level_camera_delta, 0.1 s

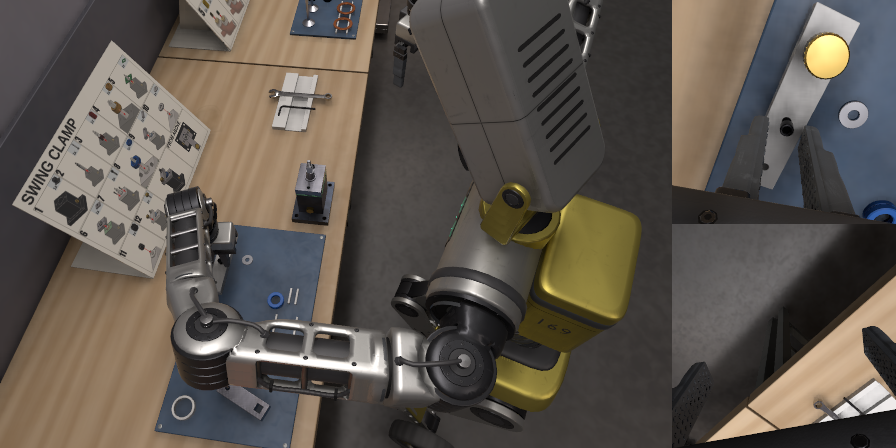R 150 664 765, 0 100 0, -65 0 -76, 110. L -267 861 412, 0 100 0, 100 0 4, 24. Base. Camera 898, -2 87 50, 100 2 0

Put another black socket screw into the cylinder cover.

L500500500500500500476 B500500500
